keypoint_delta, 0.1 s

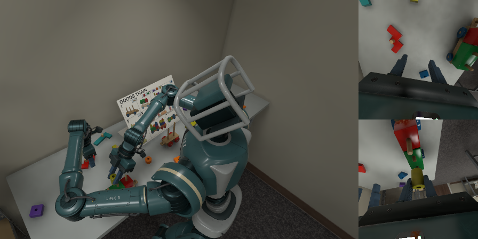R -216 785 492, -40 83 -40, 70 0 -71, 28. L -352 807 596, 0 100 0, 67 0 -74, 56. Base. Camera 938, 5 66 75, 100 -8 0

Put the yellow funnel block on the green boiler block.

R493500493507500495494500507 L500500500 B500500500
